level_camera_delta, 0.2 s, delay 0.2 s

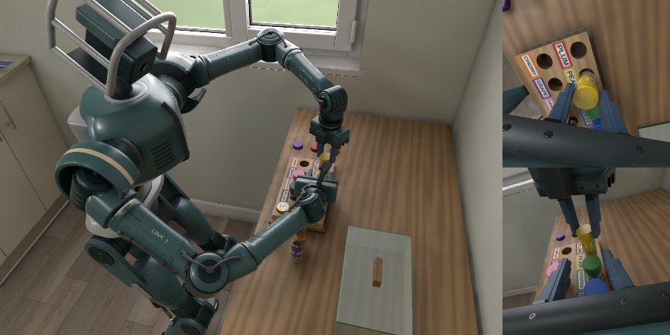R 159 817 860, 26 34 91, 96 0 -27, 48. L 189 825 951, -1 100 2, 69 3 -72, 36. Base. Camera 1752, -3 67 74, 100 5 0

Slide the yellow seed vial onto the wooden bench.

R525500571500499500500 L501449500500500500490
